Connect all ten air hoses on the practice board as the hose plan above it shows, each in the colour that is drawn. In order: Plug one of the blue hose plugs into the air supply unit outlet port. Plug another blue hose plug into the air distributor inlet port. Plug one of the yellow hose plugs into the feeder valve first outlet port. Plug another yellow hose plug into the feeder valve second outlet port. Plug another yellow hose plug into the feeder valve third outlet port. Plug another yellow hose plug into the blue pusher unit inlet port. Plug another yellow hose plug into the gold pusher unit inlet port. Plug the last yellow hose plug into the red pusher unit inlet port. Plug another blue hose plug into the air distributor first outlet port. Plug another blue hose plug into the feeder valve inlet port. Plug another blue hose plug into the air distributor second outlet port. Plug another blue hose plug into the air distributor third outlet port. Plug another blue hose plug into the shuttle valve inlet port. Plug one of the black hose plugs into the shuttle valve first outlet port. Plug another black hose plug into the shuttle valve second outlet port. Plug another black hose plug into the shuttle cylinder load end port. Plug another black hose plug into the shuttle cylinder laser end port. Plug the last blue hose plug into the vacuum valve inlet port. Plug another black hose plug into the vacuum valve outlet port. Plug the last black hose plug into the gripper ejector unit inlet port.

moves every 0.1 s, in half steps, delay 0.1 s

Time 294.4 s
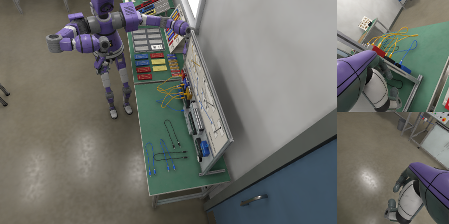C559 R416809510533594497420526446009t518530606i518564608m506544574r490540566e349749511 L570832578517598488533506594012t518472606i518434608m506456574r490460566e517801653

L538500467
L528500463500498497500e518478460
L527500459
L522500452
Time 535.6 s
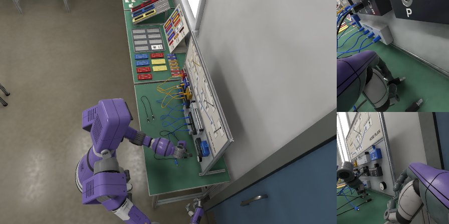C559 R570865305474550582572453551012t518528606i518566608m506543574r490540566e507814259 L565891400520598495486498401000t518464605i518443608m506455562r490457555e479840399

L493484502501500499500
L490470502503500497500
L486456501503500497500
L482446502504500498500
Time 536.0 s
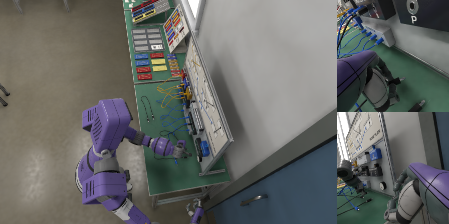C559 R570865305474550582572453551012t518528606i518566608m506543574r490540566e507814259 L564886400522598496486500401000t518464605i518443608m506455562r490457555e477842401

L482444508504498498500t501491496i502510493
L485444513506494497500t501489495i503512492
L491446522506492497500t501487494i503514491e506494517
L497448527506490497500t502485492i504516489
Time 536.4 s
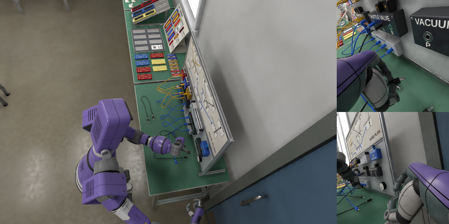C559 R570865305474550582572453551012t518528606i518566608m506543574r490540566e508814259 L560875402524597500488503401000t518464605i518443608m506455562r490457555e476842403

L500450530506488497500t503483491i504517488
L500454530507488498500t502487493i503514491
L503458532507486498500t501492496i502510494m500500499r500499499
L506470538506484497500t501493497i502509495
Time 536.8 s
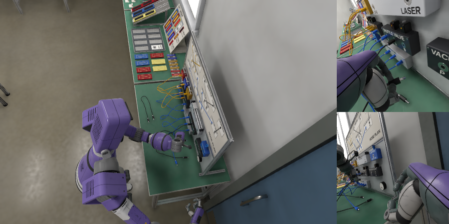C559 R570865305474550582572453551012t518528606i518566608m506543574r490540566e508814259 L560862409526596507497508400000t518463605i519443608m506455562r490457555e479839406

L508480548506482497500
L512486552504480498500m500500501r500501501
L523492546503476500500
L527498536501478499500
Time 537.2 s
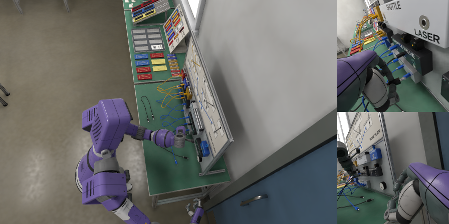C559 R570865305474550582572453551012t518528606i518566608m506543574r490540566e507814259 L562858420526596514512511401000t517464605i519443608m506455562r490457555e484836407

L524502522500484497500t501491496i501510493
L517502511500490497500
Lt501492497i502509494
hold
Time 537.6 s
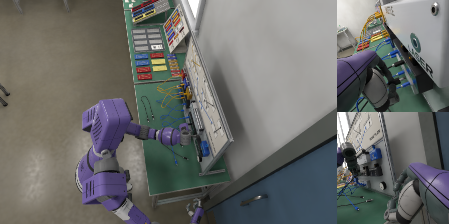C559 R570865305474550582572453551012t518528606i518566608m506543574r490540566e508814259 L567859424525595517522511403000t517464605i518443608m506455563r490457556e488832406

hold
hold
L501500499
L504500498t502491496i502510494
L507500498
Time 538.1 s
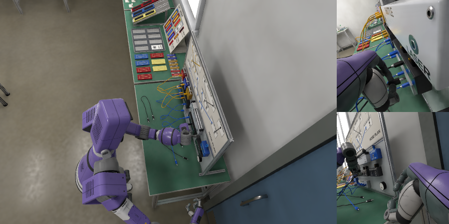C559 R570865305474550582572453551012t518528606i518566608m506543574r490540566e508814259 L567859424525595517522511403000t517464606i519443608m506455563r490457556e488832406

L508498500
L507498501
L506500500
hold
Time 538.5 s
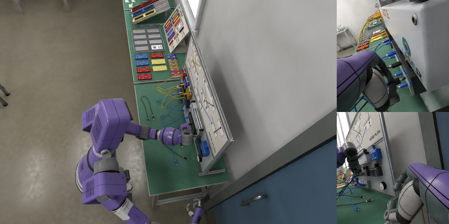C559 R570865305474550582572453551012t518528606i518566608m506543574r490540566e508814259 L568858424525595517522511403000t518464605i519443608m506455563r490457556e489831405

hold
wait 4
L499498501
L501498501
L503498500
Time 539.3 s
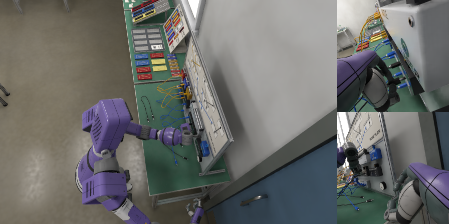C559 R570865305474550582572453551012t518528606i518566608m506543574r490540566e508814259 L569858424525595517522511403000t518464605i519443608m506455563r490457556e489831405

L506498500
L506500503
L506500503
L504500501
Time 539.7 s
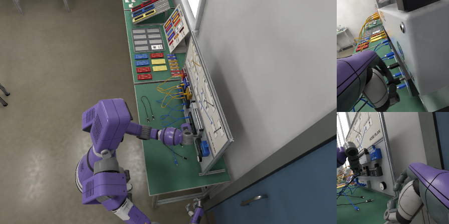C559 R570865305474550582572453551012t518528606i518566608m506543574r490540566e507814259 L570858424525595517522511403000t518464605i519443608m506455563r490457556e490830405

hold
hold
hold
Lt502489495i503512492
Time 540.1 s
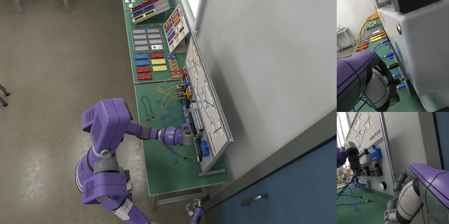C559 R570865305474550582572453551012t518528606i518566608m506543574r490540566e507814259 L570858424526595517522511403000t518464605i519443608m506455563r490457556e491830405

Lt502486493i503514490
Lt503484491i504516488
Lt503485492i504516489
Lt502489496i503512493m500500499r500499499
Lt502490496i503511493
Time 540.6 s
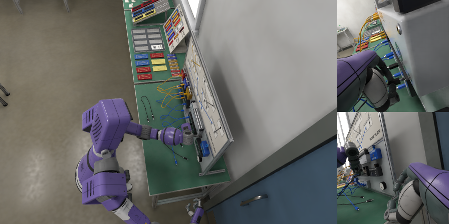C559 R570865305474550582572453551012t518528606i518566608m506543574r490540566e507814259 L570858424526595517522511403000t518464605i519444607m506455563r490457556e491830405

L503500500
L507500501t501491496i502510494
L510500501t502490495i503511493m500500501r500501501
L511500502t502487494i503513491
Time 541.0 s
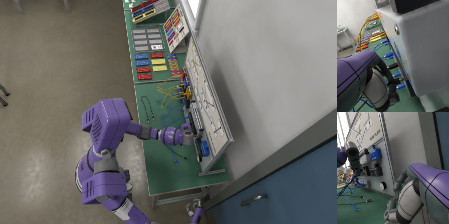C559 R570865305474550582572453551012t518528606i518566608m506543574r490540566e508814259 L570858424525595517522511403000t517464606i519443607m506455562r490456555e491830405

L513500501t503485493i504515490
L514498499t504483491i504517488
L514498499t504481489i504519486
L516500501t505479487i505521484
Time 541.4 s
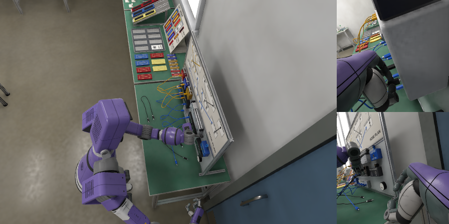C559 R569865305474550582572453551012t518528606i518566608m506543574r490540566e507814259 L572858425525595517523511403000t517463605i519443607m506455563r490457556e493828404

L518500501
L518498501
L516498501
L516498501t505479487i505520486
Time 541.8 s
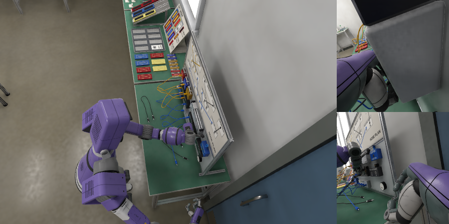C559 R569865305474550582572453551012t518528606i518566608m506543574r490540566e507814259 L573858425525595517523511403000t516463605i519443607m506455563r490457556e494827404

hold
hold
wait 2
L510498501
L506498500
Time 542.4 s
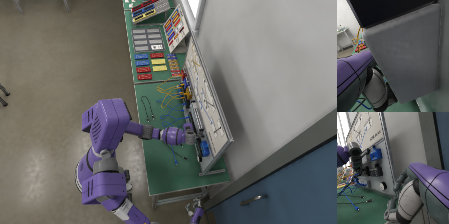C559 R569865305474550582572453551012t518528606i518566608m506543574r490540566e508814259 L573858425525595517523511403000t514463605i519443607m506455563r490457556e494827404

L503500500
L499500499
L496500499
L494500497
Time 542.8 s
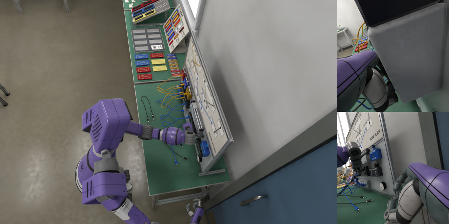C559 R570865305474550582572453551012t518528606i518566608m506543574r490540566e508814259 L573858425526595517522511403000t516463605i519443607m506455563r490457556e493828404

Lt504483489i504517488
L496500499t502487492i503514492m500500499r500499499
Lt502485491i503515491
Lt503483489i504517489
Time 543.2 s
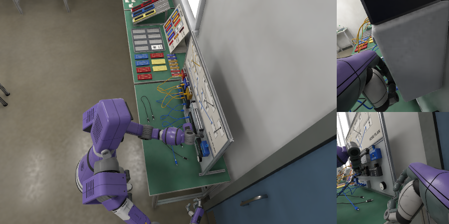C559 R570865305474550582572453551012t518528606i518566608m506543574r490540566e508814259 L573858425526595517522511403000t517463605i519443607m506455562r490456555e493828404

Lt503481488i504519487m500500501r500501500
Lt503479486i504521485r500501501
hold
L496500499
